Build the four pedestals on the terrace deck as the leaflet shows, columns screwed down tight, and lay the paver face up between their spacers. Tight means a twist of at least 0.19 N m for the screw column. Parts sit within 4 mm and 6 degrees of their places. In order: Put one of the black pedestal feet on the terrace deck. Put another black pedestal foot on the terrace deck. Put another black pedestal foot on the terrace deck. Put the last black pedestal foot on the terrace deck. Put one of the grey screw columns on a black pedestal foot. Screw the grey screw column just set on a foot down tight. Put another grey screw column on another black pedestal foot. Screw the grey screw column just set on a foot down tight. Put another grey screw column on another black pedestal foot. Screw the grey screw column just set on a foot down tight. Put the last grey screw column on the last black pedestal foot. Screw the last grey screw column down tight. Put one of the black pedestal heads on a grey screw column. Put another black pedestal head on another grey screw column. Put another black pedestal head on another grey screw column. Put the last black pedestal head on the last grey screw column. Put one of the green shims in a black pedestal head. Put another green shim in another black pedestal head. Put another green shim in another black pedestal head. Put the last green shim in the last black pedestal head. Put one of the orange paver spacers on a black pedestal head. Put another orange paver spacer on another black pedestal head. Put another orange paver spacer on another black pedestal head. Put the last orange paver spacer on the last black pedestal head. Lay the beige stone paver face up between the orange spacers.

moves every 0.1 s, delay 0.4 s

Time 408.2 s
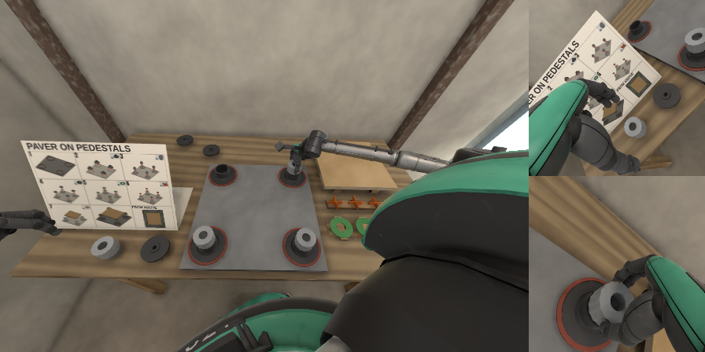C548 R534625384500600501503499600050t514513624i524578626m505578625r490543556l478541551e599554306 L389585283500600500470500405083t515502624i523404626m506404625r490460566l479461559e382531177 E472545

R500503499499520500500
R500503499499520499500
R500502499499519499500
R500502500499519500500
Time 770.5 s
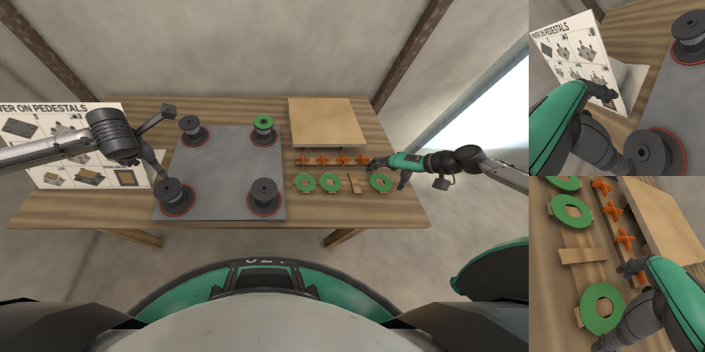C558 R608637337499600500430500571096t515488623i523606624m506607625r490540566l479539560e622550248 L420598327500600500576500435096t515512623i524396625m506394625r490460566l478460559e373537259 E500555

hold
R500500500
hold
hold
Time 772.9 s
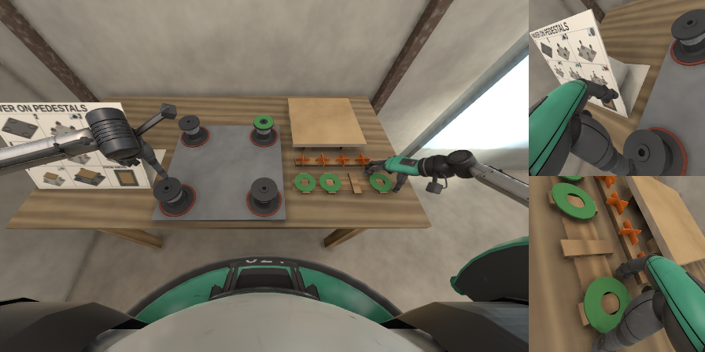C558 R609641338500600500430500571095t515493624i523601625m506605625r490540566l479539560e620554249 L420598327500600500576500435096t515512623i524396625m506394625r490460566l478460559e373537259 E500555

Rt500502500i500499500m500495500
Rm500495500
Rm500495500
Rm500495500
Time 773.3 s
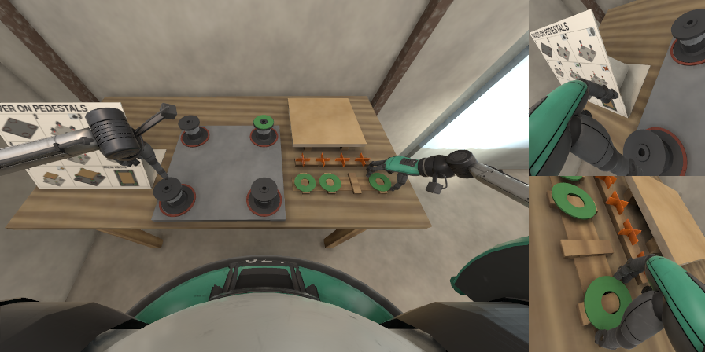C558 R609641338500600500430500571078t515502624i523592625m506597625r490540566l479539560e620554249 L420598327500600500576500435096t515512623i524396625m506394625r490460566l478460559e373537259 E500555

Rt500502500i500498500m500499500
Rt500507501i500496501m500499500r500500499l500500499
Rt500512501i500494501m500497500r500500497l500500498
Rt500515501i500493501m500495500l501500497
Rm500494500r500500497
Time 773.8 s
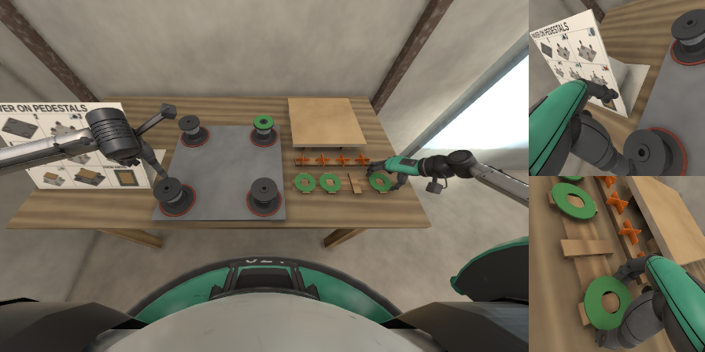C558 R609642338500600500430500571075t515502624i523592625m506591625r490540566l479539560e620554249 L420598327500600500576500435096t515512623i524396625m506394625r490460566l478460559e373537259 E500555

Rt501513500i499492500r500500497l501501497
Rr500500497
Rr500500497l500500498
Rr500500497l500500498
hold
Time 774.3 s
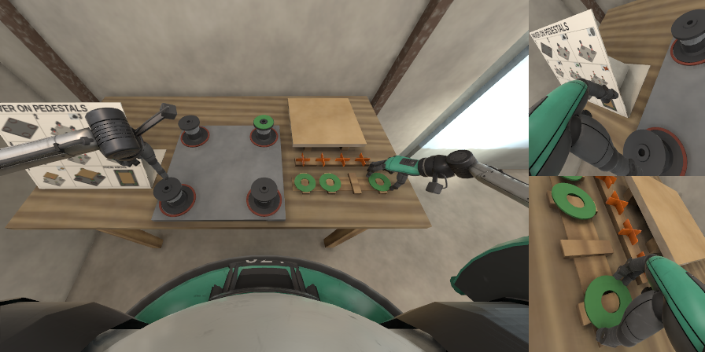C558 R609641338500600500430500571072t515504625i524592626m506591625r490540563l480539557e620554249 L420598327500600500576500435096t515512623i524396625m506394625r490460566l478460559e373537259 E500555

Rr500501498l500501498
hold
hold
Rr500501499l500501499
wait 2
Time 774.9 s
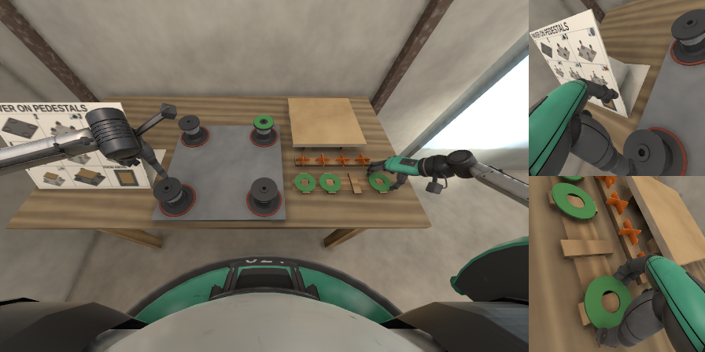C558 R609641338500600500430500571072t515504625i524592625m506591625r490541558l479540552e620554249 L420598327500600500576500435096t515512623i524396625m506394625r490460566l478460559e373537259 E500555

Rt502513500r499501499l500501499
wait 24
Rt500512500r500501499
hold
hold
hold
hold
hold
hold
hold
hold
hold
hold
hold
hold
hold
R500498500
R500496500
R500491500
R499488499
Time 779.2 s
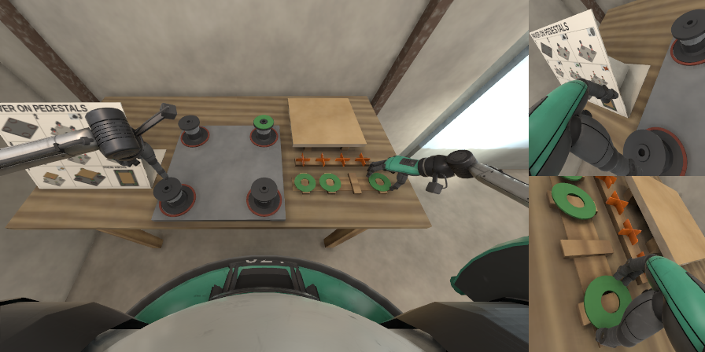C558 R609641338500600500430500571072t515504625i524591625m506591625r490543556l478542551e620554249 L420598327500600500576500435096t515512623i524396625m506394625r490460566l478460559e373537259 E500555

R495486499
R489485498
R482483497
R476482496
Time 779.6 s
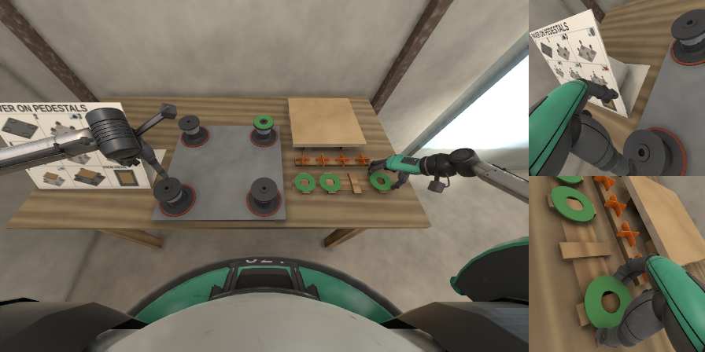C558 R609639338500600500430500572072t515504625i524591625m506591625r490543556l478542551e621553249 L420598327500600500576500435096t515512623i524396625m506394625r490460566l478460559e373537259 E500555

R472481496
R470479496
R469477496
R468476495
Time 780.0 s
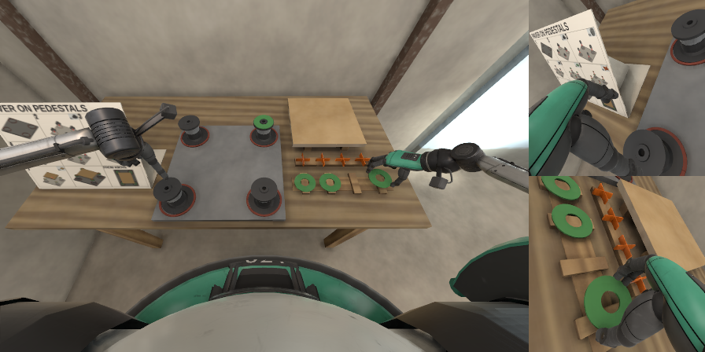C558 R603632337500600500430500572072t515504625i524591625m506591625r490543556l478542551e623547247 L420598327500600500576500435096t515512623i524396625m506394625r490460566l478460559e373537259 E500555

R468477495
R468480494
R467484494
R465487493
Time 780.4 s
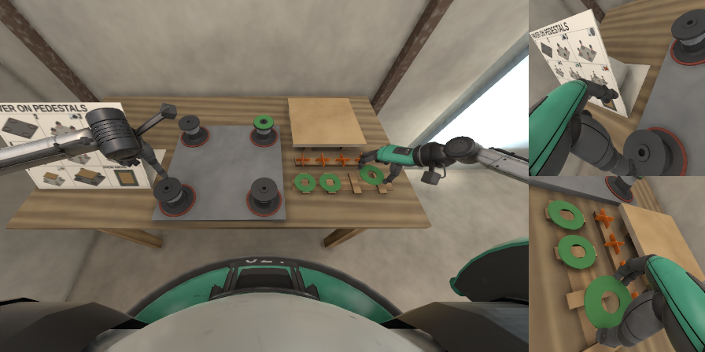C558 R590623335500600500430500572072t515504625i524591625m506591625r490543556l478542551e625541246 L420598327500600500576500435096t515512623i524396625m506394625r490460566l478460559e373537259 E500555

R463490492
R463492492
R462494491
R462495490
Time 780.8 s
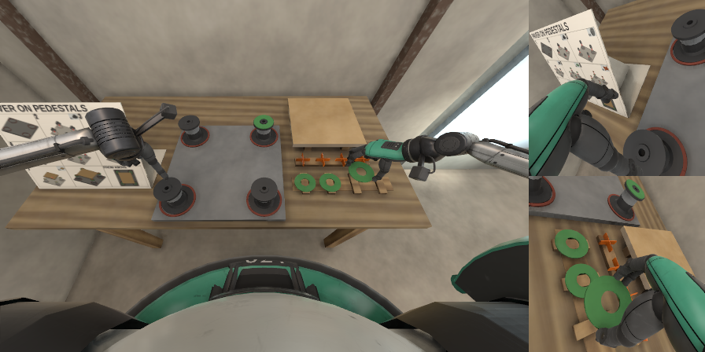C558 R576615333500600500430500572072t515504625i524591625m506591625r490543556l478542551e626537245 L420598327500600500576500435096t515512623i524396625m506394625r490460566l478460559e373537259 E500555

R462495491
R462494492
R462494491
R461494490
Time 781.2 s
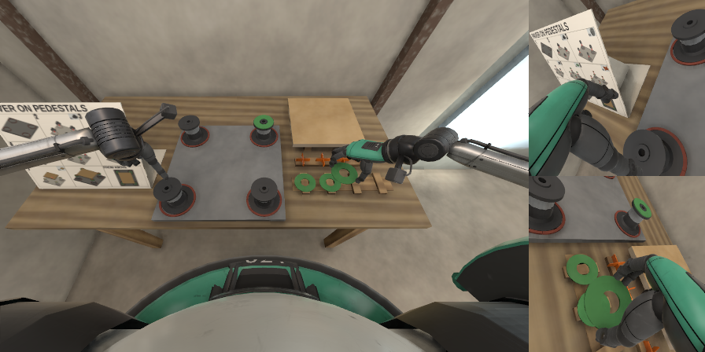C558 R560612329500600500430500572072t515504625i524591625m506591625r490543556l478542551e625540247 L420598327500600500576500435096t515512623i524396625m506394625r490460566l478460559e373537259 E500555

R461494490
R462495491e485525515
R462497492
R461498493
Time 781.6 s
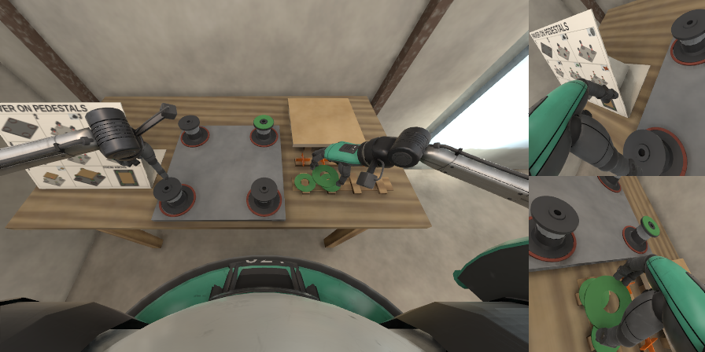C558 R544610325500600500430500572072t515504625i524591625m506591625r490543556l478542551e622549250 L420598327500600500576500435096t515512623i524396625m506394625r490460566l478460559e373537259 E500555

R461500493
R461500495
R461502496
R462502496
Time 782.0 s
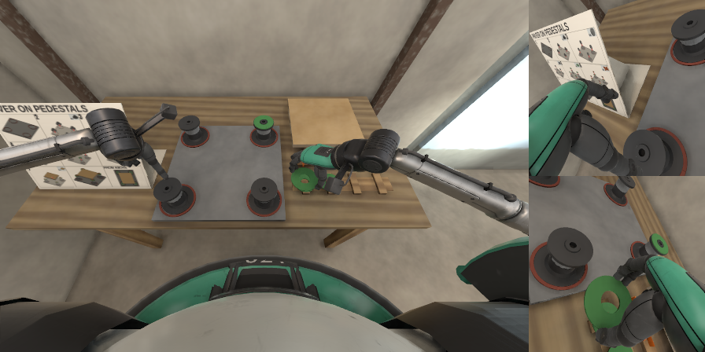C558 R527609322500600500430500572072t515504625i524591625m506591625r490543556l478542551e616561256 L420598327500600500576500435096t515512623i524396625m506394625r490460566l478460559e373537259 E500555

R465503496
R469504497
R478506499
R487509499
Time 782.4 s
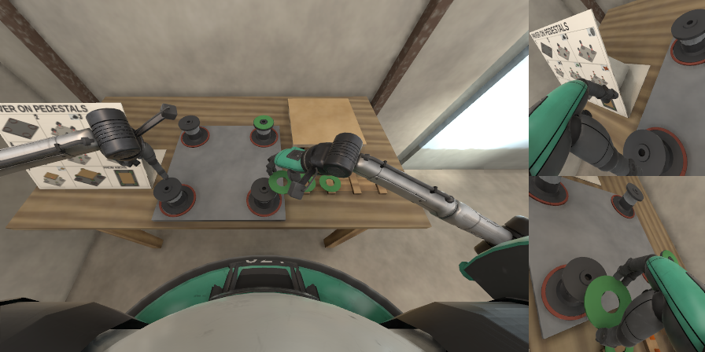C558 R510609320500600500430500572072t515504625i524591625m506591625r490543556l478542551e604573264 L420598327500600500576500435096t515512623i524396625m506394625r490460566l478460559e373537259 E500555

R495512499
R499512499
R501509499
R501505499
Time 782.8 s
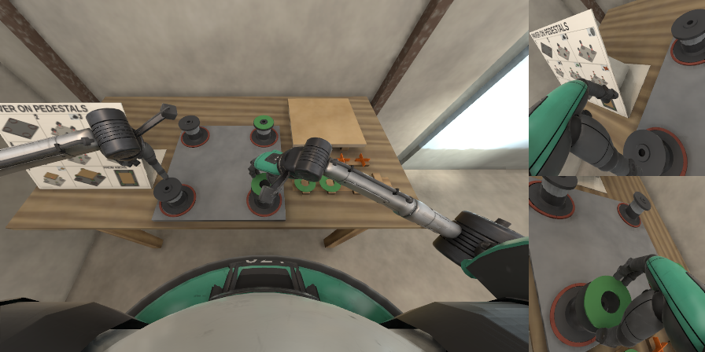C558 R499612319500600500430500572072t515504625i524591625m506591625r490543556l478542551e593580269 L420598327500600500576500435096t515512623i524396625m506394625r490460566l478460559e373537259 E500555

hold
R500501500
hold
hold
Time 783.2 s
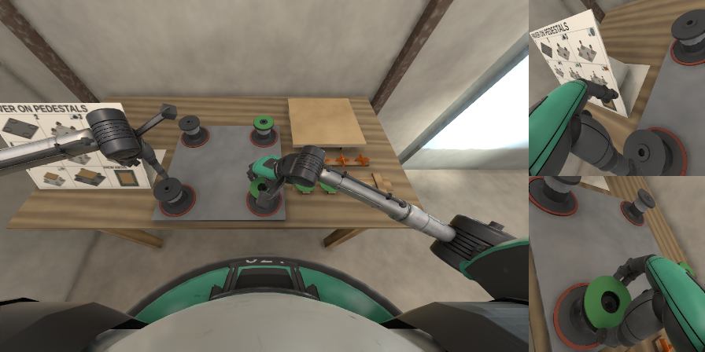C558 R498616319500600500430500571072t515504625i524591625m506591625r490543556l478542551e592582268 L420598327500600500576500435096t515512623i524396625m506394625r490460566l478460559e373537259 E500555

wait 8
Rt502512500i498492501m501495500
hold
hold
hold
hold
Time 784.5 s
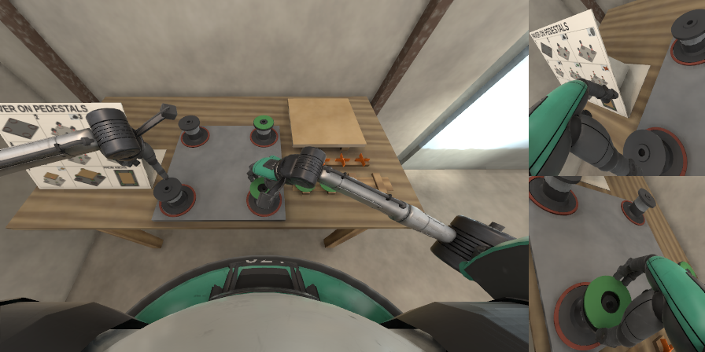C558 R498616319500600500430500571072t515504625i524591625m506591625r490543556l478542551e592582268 L420598327500600500576500435096t515512623i524396625m506394625r490460566l478460559e373537259 E500555

hold
Rt499513500
hold
hold
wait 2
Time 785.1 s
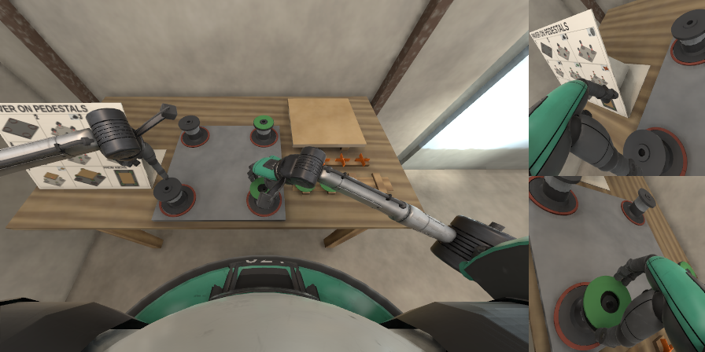C558 R498616319500600500430500571072t516504625i523591626m507591625r490543556l478542551e592582268 L420598327500600500576500435096t515512623i524396625m506394625r490460566l478460559e373537259 E500555

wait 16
Rt501512500i500493500m500495500
hold
hold
hold
hold
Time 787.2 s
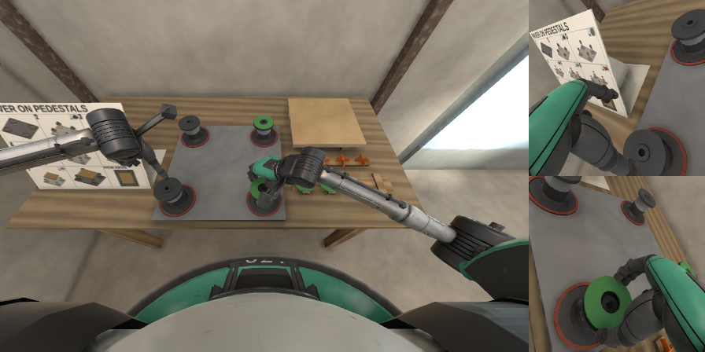C558 R498616319500600500430500571072t515504625i523591626m507591625r490543556l478542551e592582268 L420598327500600500576500435096t515512623i524396625m506394625r490460566l478460559e373537259 E500555

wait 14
R501500500
R501500501
R502501502
R502502502t502513500m499495500
R502503502500500499500
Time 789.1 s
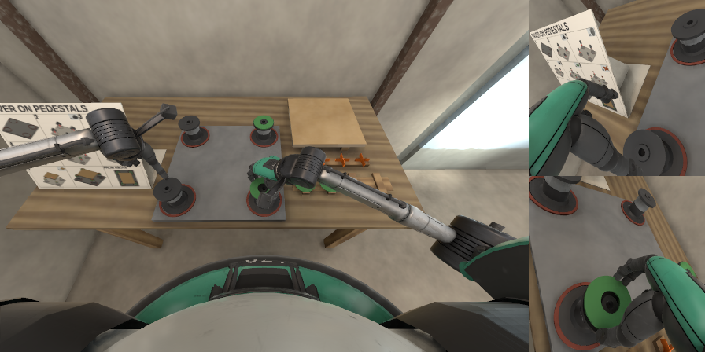C558 R498616319500600500430500571072t515504625i523591625m507591626r490543556l478542551e592582268 L420598327500600500576500435096t515512623i524396625m506394625r490460566l478460559e373537259 E500555

R501503501
R501503501
R501503500
R500502500
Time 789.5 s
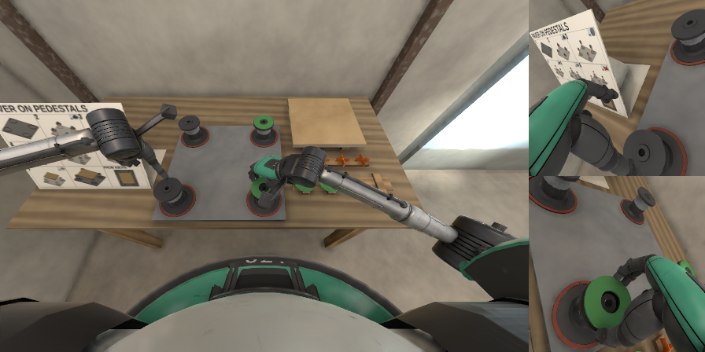C558 R499617319500600500430500572072t515504625i523591625m506591626r490543556l478542551e593582267 L420598327500600500576500435096t515512623i524396625m506394625r490460566l478460559e373537259 E500555

R500502500
hold
Rt500512500i500492501m501495500
hold
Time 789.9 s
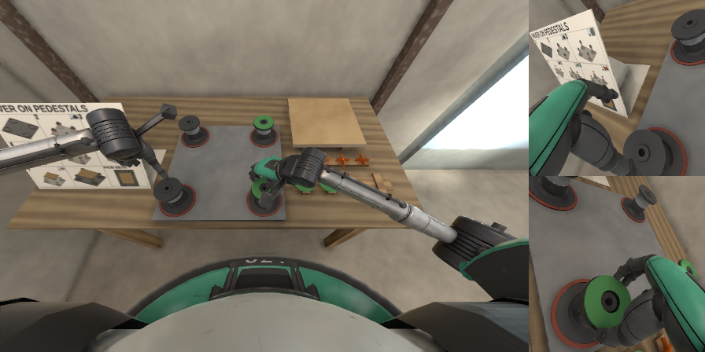C558 R499618320500600500430500571072t516504625i523592625m505591626r490543556l478542551e593582267 L420598327500600500576500435096t515512623i524396625m506394625r490460566l478460559e373537259 E500555

hold
hold
hold
hold
R500502499
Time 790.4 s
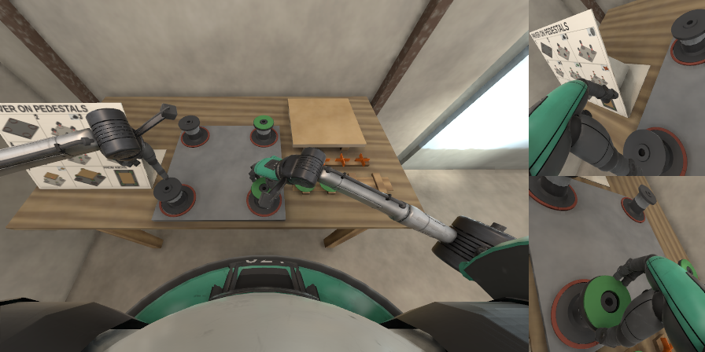C558 R499618320500600500430500572072t516504625i524591626m506591626r490543556l478542551e593582267 L420598327500600500576500435096t515512623i524396625m506394625r490460566l478460559e373537259 E500555

hold
Rt499512500i499492500
hold
hold
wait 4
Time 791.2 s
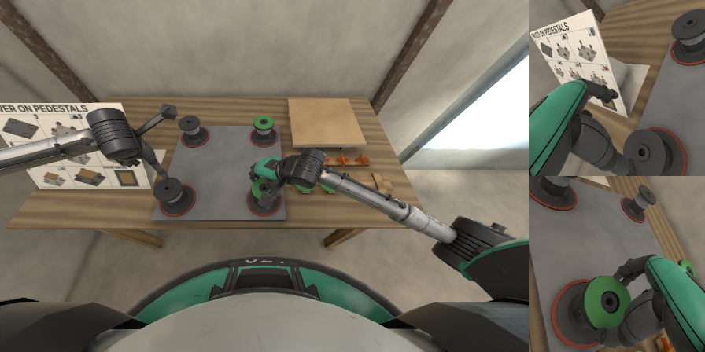C558 R499618320500600500430500572072t515504625i524591625m506591626r490543556l478542551e593582267 L420598327500600500576500435096t515512623i524396625m506394625r490460566l478460559e373537259 E500555

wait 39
Rt501513500
hold
hold
hold
hold
hold
hold
hold
hold
hold
hold
hold
hold
hold
hold
hold
hold
hold
hold
hold
Rt501507500i499496500m500498500
Rt500501500i500499500m500499500
R501501499t500499500i500501500m500501500
Rt500498500i500502500m500502500
Rt500498500i500502500m500502500
Rt500497500i500503500m500503500
R500501500t500492500i500507500m500508500r500499502l500499501
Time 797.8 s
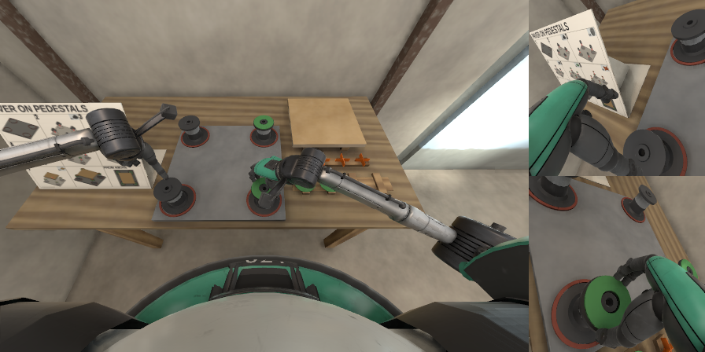C558 R499618320500600500430500572073t515503624i523592625m506591626r490543556l478542551e593582267 L420598327500600500576500435096t515512623i524396625m506394625r490460566l478460559e373537259 E500555

Rt500488499i500510500m500513500r500498506l501498505
Rt500490499r500499504l500498504
Ri500505499r500498504l501498504
Rt500498499r500499505l501498503
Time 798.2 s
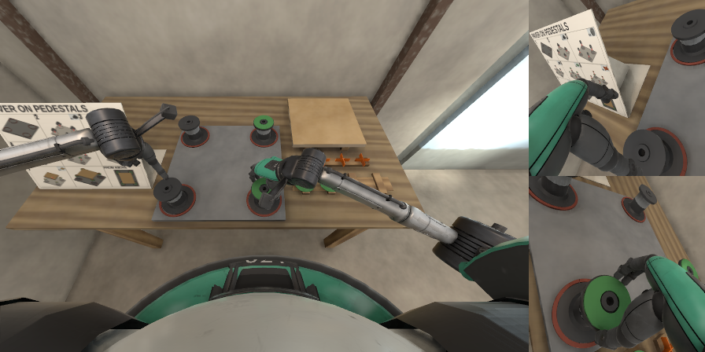C558 R499619320500600500430500572078t515501624i524595625m506594626r490543556l478542551e593582267 L420598327500600500576500435096t515512623i524396625m506394625r490460566l478460559e373537259 E500555

Rl501499503
Rt500499500r500501503
Rl500500501
Rr500500501l500500501
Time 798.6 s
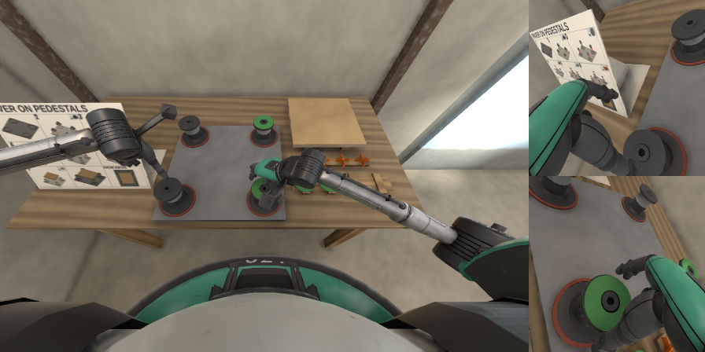C558 R499619320501600500430500571096t515489623i524605625m506606626r490541561l478540555e593582267 L420598327500600500576500435096t515512623i524396625m506394625r490460566l478460559e373537259 E500555

hold
Rl500501501
hold
hold
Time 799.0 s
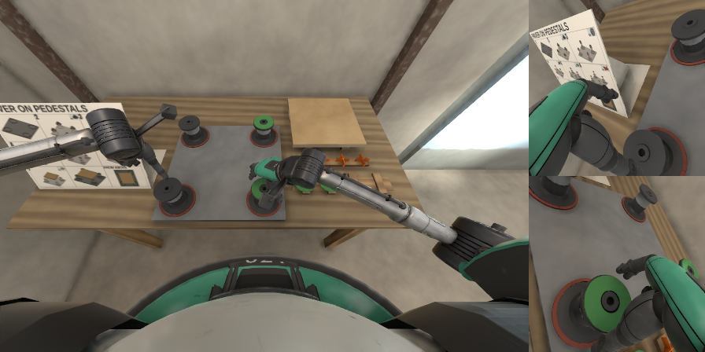C558 R499619320501600500430500571096t515487623i524606624m506606626r490540565l479538558e593582267 L420598327500600500576500435096t515512623i524396625m506394625r490460566l478460559e373537259 E500555

R500499500
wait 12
R499497500
R499494500
R500489500
R501484500
R503479500
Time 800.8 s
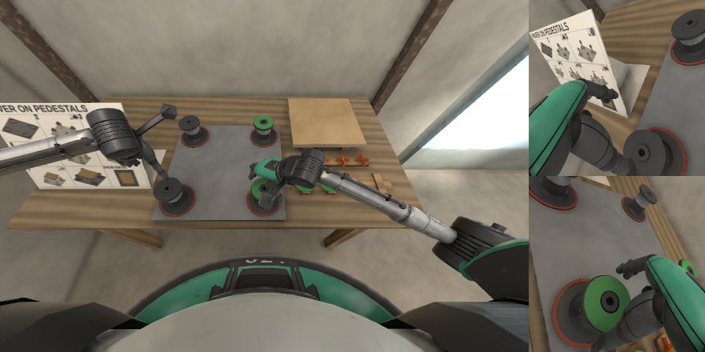C558 R499619320501600500430500572096t515488623i524606624m506606626r490540566l479539559e593582267 L420598327500600500576500435096t515512623i524396625m506394625r490460566l478460559e373537259 E500555

R506477500500500501500
R516481502
R526485504e522483497
R534490506
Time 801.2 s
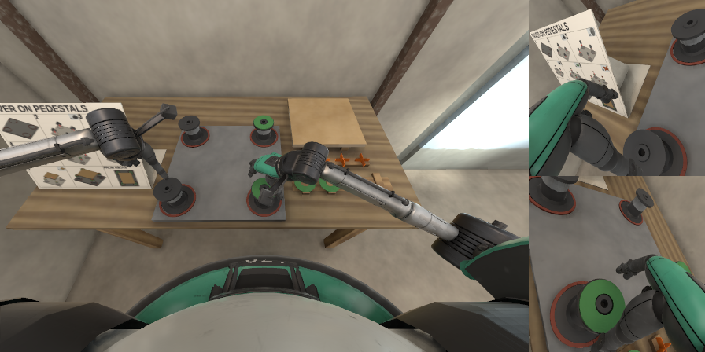C558 R499613320500600500430500571096t515488623i524606624m506606626r490540566l479539559e593581268 L420598327500600500576500435096t515512623i524396625m506394625r490460566l478460559e373537259 E500555

R539494509
R541496509
R541497509
R541496509
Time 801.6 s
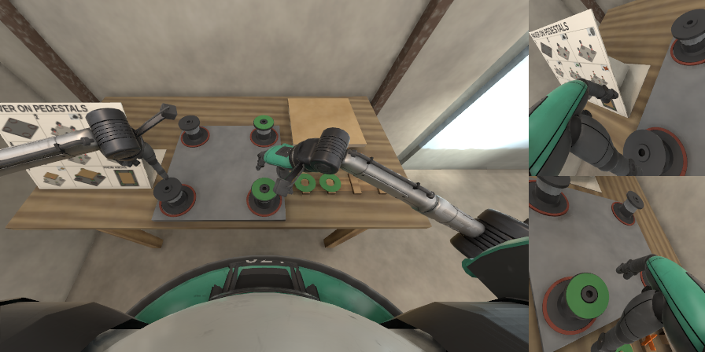C558 R508605321500600500430500572096t515488623i524606624m506606626r490540566l479539559e599576268 L420598327500600500576500435096t515512623i524396625m506394625r490460566l478460559e373537259 E500555

R541496509
R541497508
R542497507
R542496507
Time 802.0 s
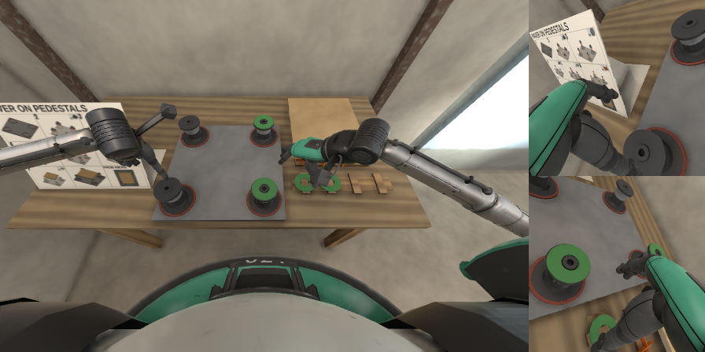C558 R525604324500600500430500571096t515488623i524606624m506606626r490540566l479539559e611566261 L420598327500600500576500435096t515512623i524396625m506394625r490460566l478460559e373537259 E500555

R542496509
R542496508
R539496507
R524497504
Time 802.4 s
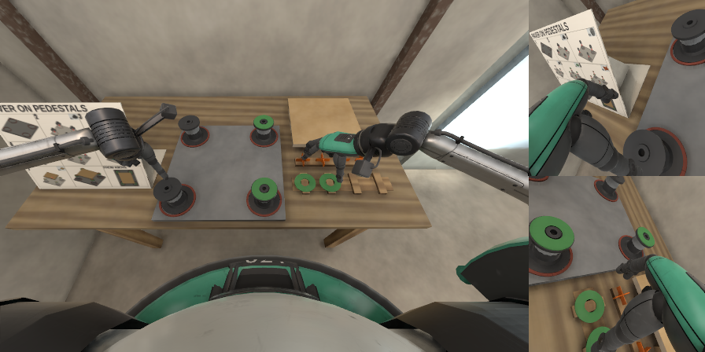C558 R543602328500600500430500571096t515488623i524606624m506606626r490540566l479539559e620553253 L420598327500600500576500435096t515512623i524396625m506394625r490460566l478460559e373537258 E500555

hold
hold
hold
hold
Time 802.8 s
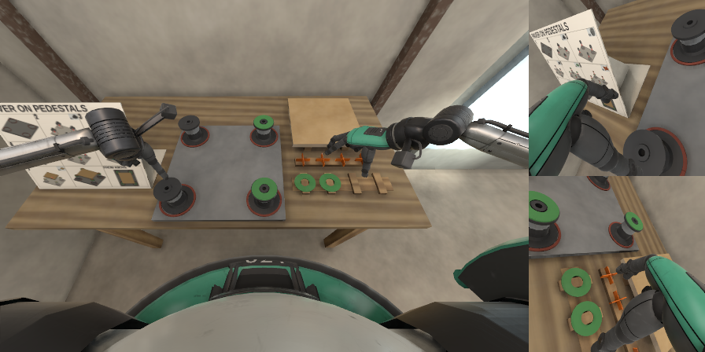C558 R559601331500600500430500572096t515488623i524606624m506606626r490540566l479539559e625539247 L420598327500600500576500435096t515512623i524396625m506394625r490460566l478460559e373537259 E500555

hold
hold
hold
hold
hold
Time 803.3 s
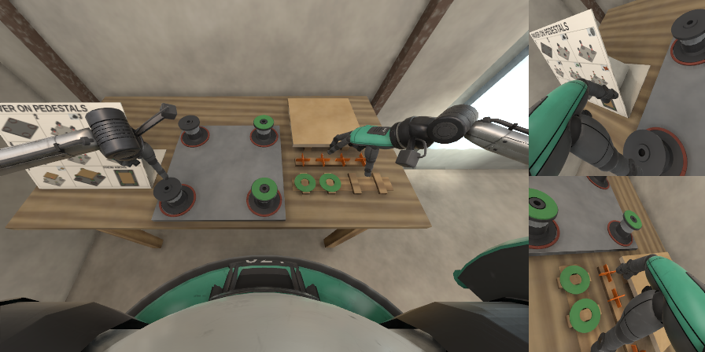C558 R560601331500600500430500572096t515488623i524606624m506606626r490540566l479539559e625538247 L420598327500600500576500435096t515512623i524396625m506394625r490460566l478460559e373537259 E500555

hold
R501500500 L502500501500501500500
R502500501 L505500501500503500500
R503500501 L510500502500505500500
R504500501 L514501504499507500500
R505500502 L519501505499509500500
R506500502 L523500506500512500500
R508500503 L528499507501514499500
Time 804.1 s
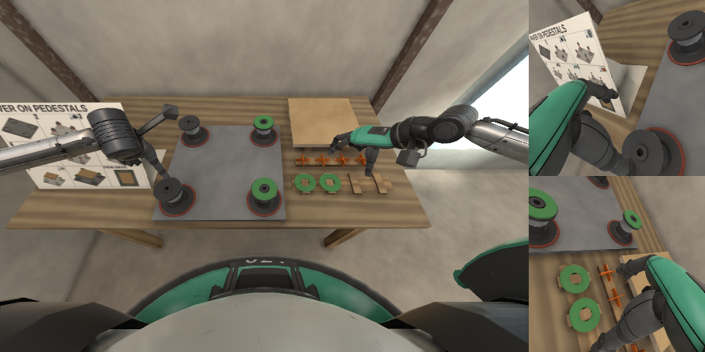C558 R560601331500600500430500571096t515488623i524606624m506606626r490540566l479539559e625538247 L422598328500600500574500433096t515512623i524396625m506394625r490460566l478460559e373537259 E500555

R510501503 L532499508500516499500e507504517
R511500503 L534499508500517500500
R513500504 L534500509500517500500
R514500504 L534500509500517500500
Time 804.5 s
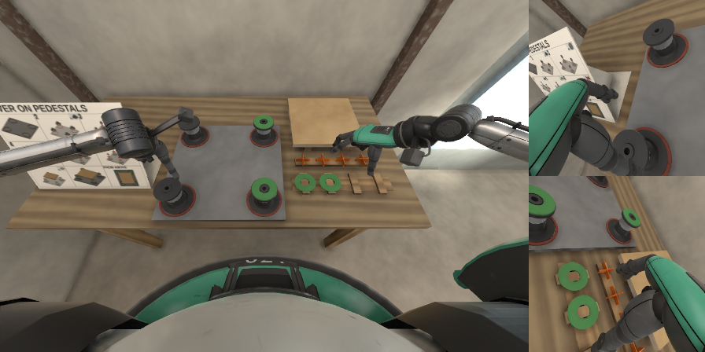C558 R563601332500600500430500572096t515488623i524606624m506606626r490540566l479539559e625537246 L431598330499600500563500423096t515512623i524396625m506394625r490460566l478460559e375540263 E500555

R514501504 L534499508500517500500
R516501504 L533499508500517499500
R517501504 L533500508501518499500
R519501505 L533500508501518499500
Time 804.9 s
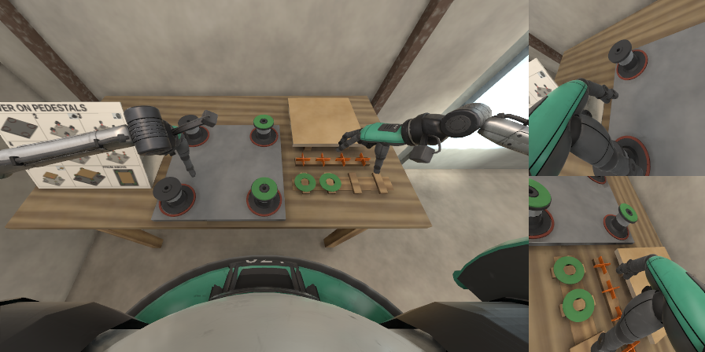C558 R568601333500600500430500571096t515488623i524606624m506606626r490540566l479539559e626535246 L445598333499600499542500409096t515512623i524396625m506394625r490460566l478460559e379542271 E500555

R520501506 L534500509500517500500e514502518
R520500506 L535499510500517500500
R520500506 L536499510500517499500
R520501505 L535500508500517499500
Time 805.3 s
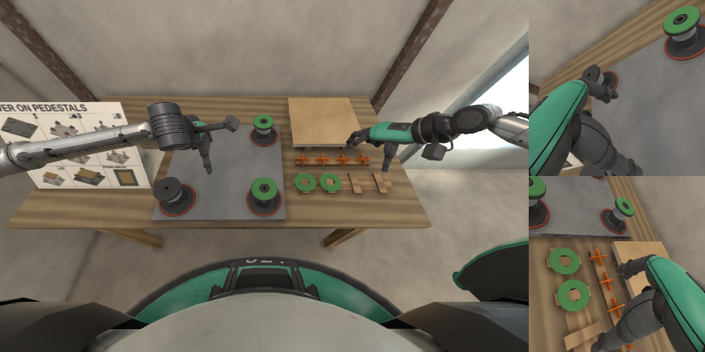C558 R575601335500600500430500571096t515488623i524606624m506606626r490540566l479539559e626533245 L459598337500600500517500401096t515512623i524396625m506394625r490460566l478460559e384545278 E500555

R520501506 L534500508500517499500
R520500506 L533500507500517500500
R521500506 L534501506501516500500e519500516
R521500505 L537504504501515499500
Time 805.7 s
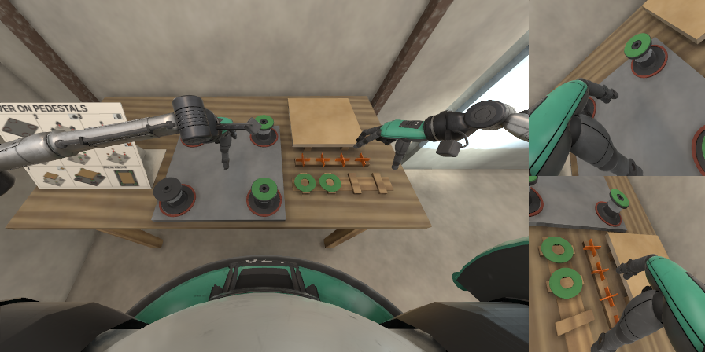C558 R583602337499600500430500572096t515488623i524606624m506606626r490540566l479539559e626532245 L475598341500600499492499400096t515512623i524396625m506394625r490460566l478460559e391547286 E500555

R520500505 L539507501500514499500
R519501505 L540511496500513500500
R519501505 L541513494500512500500
R518501504 L542514493500511499500e529507513
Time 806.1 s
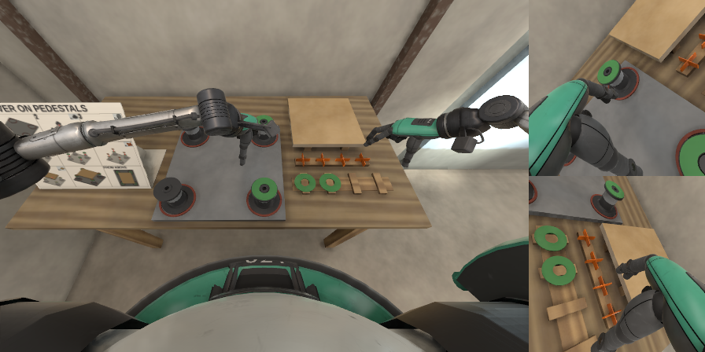C558 R592602340499600500430500572096t515488623i524606624m506606626r490540566l479539559e626533245 L489599344499600500468499405096t515512623i524396625m506394625r490460566l478460559e399548293 E500555

R518501504 L543514494501511499500
R516501504 L543514493501512499500
R515500504 L543514493500512500500
R514499504 L541516493500511500500
